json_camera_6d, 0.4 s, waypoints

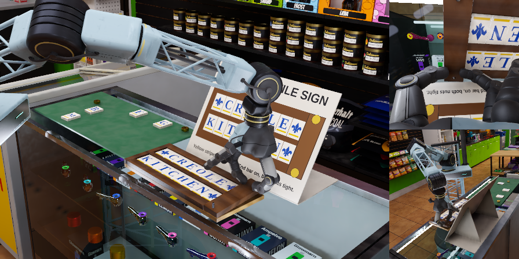R 140 143 1300, -5 91 42, -66 -34 66, 22, tips 0 -23 158, 30 125 157, 0 21 160, -30 124 158. Camera 678, 1 -92 -39
{"arm": {"position": [0.140, 0.143, 1.300], "rotation": [-0.746, 0.248, -0.618, -0.664, -0.343, 0.664], "gripper": 0.022, "thumb": [0.000, -0.023, 0.158], "index": [0.030, 0.125, 0.157], "middle": [0.000, 0.021, 0.160], "ring": [-0.030, 0.124, 0.158]}}

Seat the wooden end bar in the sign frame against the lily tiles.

{"arm": {"position": [0.138, 0.138, 1.299], "rotation": [-0.746, 0.247, -0.618, -0.664, -0.344, 0.664], "gripper": 0.027, "thumb": [0.000, -0.028, 0.159], "index": [0.030, 0.125, 0.157], "middle": [0.000, 0.025, 0.161], "ring": [-0.030, 0.125, 0.157]}}
